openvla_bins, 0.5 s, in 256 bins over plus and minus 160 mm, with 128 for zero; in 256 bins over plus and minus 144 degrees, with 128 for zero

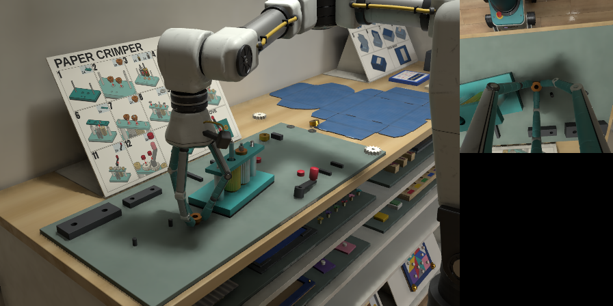R -63 112 891, 1 92 40, -97 10 -21, 18, tips 0 -16 199, 14 8 199, -12 8 199. Base. Camera 485, -1 -92 -40

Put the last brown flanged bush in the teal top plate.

128 113 122 128 128 128 5 128 128 128 128 128 128 127 128 128 128 128 128
